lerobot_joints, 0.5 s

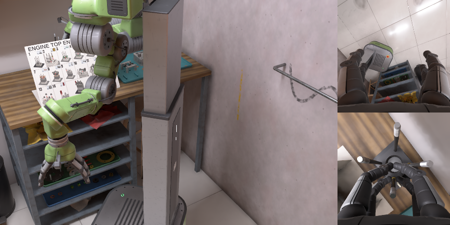R joints 37 3 82 16 49 -102 75, 569 -473 960, 40 7 -91, 17 -99 0, 0, tips 18 -7 146, 18 6 146, -18 11 146, -18 -12 146. L joints 87 -59 89 80 124 144 -122, 96 468 924, 0 0 -100, 93 37 0, 126, tips 18 74 147, 18 -74 147, -18 -74 147, -18 74 147. Torso joints 729. Base. Camera -445 1278 1782, 20 -82 -54, -97 -25 2
{"right_j1.pos": 37.1, "right_j2.pos": 2.6, "right_j3.pos": 82.0, "right_j4.pos": 16.4, "right_j5.pos": 48.9, "right_j6.pos": -101.6, "right_j7.pos": 75.5, "right_grip.pos": 0, "right_thumb_x.pos": 18.2, "right_thumb_y.pos": -6.7, "right_thumb_z.pos": 146.0, "right_index_x.pos": 18.4, "right_index_y.pos": 5.7, "right_index_z.pos": 146.1, "right_middle_x.pos": -18.4, "right_middle_y.pos": 11.4, "right_middle_z.pos": 146.3, "right_ring_x.pos": -18.4, "right_ring_y.pos": -12.2, "right_ring_z.pos": 146.3, "left_j1.pos": 87.0, "left_j2.pos": -58.6, "left_j3.pos": 89.4, "left_j4.pos": 79.8, "left_j5.pos": 123.5, "left_j6.pos": 143.6, "left_j7.pos": -121.9, "left_grip.pos": 100, "left_thumb_x.pos": 18.4, "left_thumb_y.pos": 74.0, "left_thumb_z.pos": 146.6, "left_index_x.pos": 18.4, "left_index_y.pos": -74.1, "left_index_z.pos": 146.5, "left_middle_x.pos": -18.4, "left_middle_y.pos": -74.1, "left_middle_z.pos": 146.5, "left_ring_x.pos": -18.4, "left_ring_y.pos": 74.1, "left_ring_z.pos": 146.5, "t1.pos": 729.1, "forward.pos": 0.0, "left.pos": 0.0, "turn_left.pos": 0.0}

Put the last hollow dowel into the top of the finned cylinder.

{"right_j1.pos": 37.1, "right_j2.pos": 2.0, "right_j3.pos": 81.0, "right_j4.pos": 16.9, "right_j5.pos": 48.2, "right_j6.pos": -100.0, "right_j7.pos": 74.4, "right_grip.pos": 0, "right_thumb_x.pos": 18.2, "right_thumb_y.pos": -3.1, "right_thumb_z.pos": 144.5, "right_index_x.pos": 18.4, "right_index_y.pos": 0.0, "right_index_z.pos": 143.6, "right_middle_x.pos": -18.4, "right_middle_y.pos": 3.5, "right_middle_z.pos": 143.4, "right_ring_x.pos": -18.4, "right_ring_y.pos": -4.8, "right_ring_z.pos": 143.8, "left_j1.pos": 87.0, "left_j2.pos": -58.6, "left_j3.pos": 89.4, "left_j4.pos": 79.8, "left_j5.pos": 123.5, "left_j6.pos": 143.6, "left_j7.pos": -121.8, "left_grip.pos": 100, "left_thumb_x.pos": 18.4, "left_thumb_y.pos": 74.0, "left_thumb_z.pos": 146.6, "left_index_x.pos": 18.4, "left_index_y.pos": -74.1, "left_index_z.pos": 146.5, "left_middle_x.pos": -18.4, "left_middle_y.pos": -74.1, "left_middle_z.pos": 146.5, "left_ring_x.pos": -18.4, "left_ring_y.pos": 74.1, "left_ring_z.pos": 146.5, "t1.pos": 729.1, "forward.pos": 0.0, "left.pos": 0.0, "turn_left.pos": 0.0}
